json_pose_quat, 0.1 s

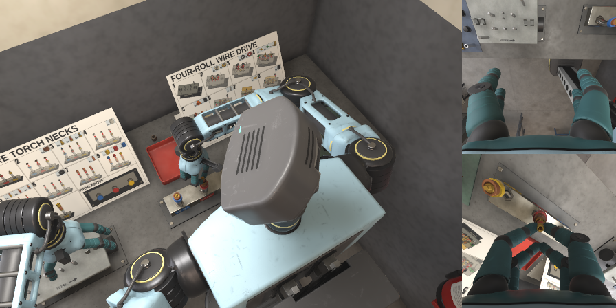R 373 45 161, 0 -1 -100, -56 83 0, 4, tips 18 -8 131, 19 13 131, -19 6 130, -19 -4 130. L 245 374 333, 0 0 -100, 0 -100 0, 112, tips 19 66 131, 19 -66 131, -19 -66 131, -19 66 131. Base. Camera -88 165 1079, 45 -23 -86, -49 -87 -2
{"right": {"position": [0.373, 0.045, 0.161], "rotation": [0.002, 0.296, -0.955, 0.002], "gripper": 0.004, "thumb": [0.018, -0.008, 0.131], "index": [0.019, 0.013, 0.131], "middle": [-0.019, 0.006, 0.130], "ring": [-0.019, -0.004, 0.130]}, "left": {"position": [0.245, 0.374, 0.333], "rotation": [0.001, 1.000, 0.000, -0.001], "gripper": 0.112, "thumb": [0.019, 0.066, 0.131], "index": [0.019, -0.066, 0.131], "middle": [-0.019, -0.066, 0.131], "ring": [-0.019, 0.066, 0.131]}, "base": [0.000, 0.000, 0.000]}

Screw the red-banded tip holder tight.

{"right": {"position": [0.374, 0.041, 0.160], "rotation": [-0.001, 0.177, -0.984, 0.001], "gripper": 0.000, "thumb": [0.019, 0.005, 0.125], "index": [0.019, -0.007, 0.122], "middle": [-0.019, -0.011, 0.121], "ring": [-0.019, 0.013, 0.121]}, "left": {"position": [0.244, 0.374, 0.333]}}
